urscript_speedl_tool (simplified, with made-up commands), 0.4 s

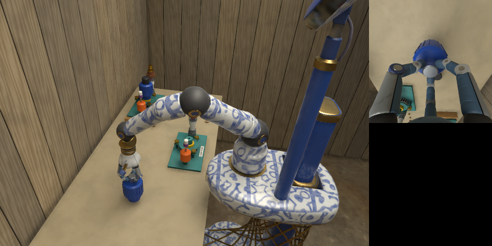R -204 888 847, 0 100 0, -79 0 61, 25, tips 0 -20 146, 17 10 146, -18 11 146. Base. Camera 1042, 2 57 82, 100 -3 0

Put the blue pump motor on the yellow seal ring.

speedl(in_tool([-0.002, -0.001, -0.016, 0.00, 0.00, 0.00]), a=5)
rq_move(237)
set_thumb([0.000, 0.000, 0.000])
set_index([0.000, 0.000, 0.000])
set_middle([0.000, 0.000, 0.000])
set_base([0.000, 0.000, 0.000])
